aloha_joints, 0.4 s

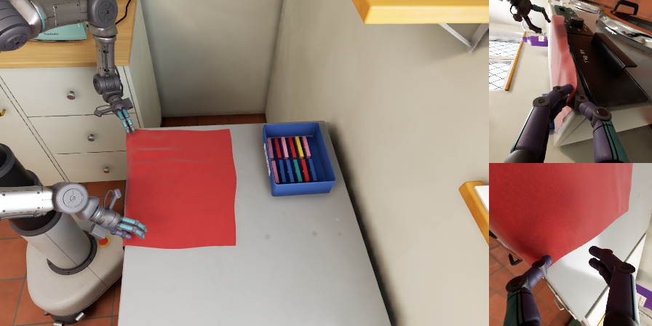R joints 80 -11 55 58 53 34 -106, 430 104 34, 55 31 -77, 67 39 63, 40, tips 0 -26 96, 8 25 97, -8 25 97. L joints 148 103 -55 98 -111 66 -17, 162 313 5, 91 -33 -26, -24 9 -97, 0, tips 0 4 97, 8 -2 98, -8 -3 99. Torso joints 406. Camera 786 -18 776, -32 48 -81, 78 62 6
[2.584, 1.793, -0.969, 1.706, -1.935, 1.146, -0.301, 0.00, 0.000, 0.004, 0.097, 0.008, -0.002, 0.098, -0.008, -0.003, 0.099, 1.401, -0.199, 0.953, 1.010, 0.932, 0.587, -1.851, 0.48, 0.000, -0.026, 0.096, 0.008, 0.025, 0.097, -0.008, 0.025, 0.097, 0.406]

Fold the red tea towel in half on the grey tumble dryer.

[2.585, 1.794, -0.968, 1.705, -1.936, 1.144, -0.299, 0.00, 0.000, -0.016, 0.085, 0.008, 0.014, 0.088, -0.008, 0.015, 0.089, 1.324, -0.284, 0.944, 0.791, 1.077, 0.531, -2.031, 0.48, 0.000, -0.027, 0.096, 0.008, 0.025, 0.097, -0.008, 0.025, 0.097, 0.406]
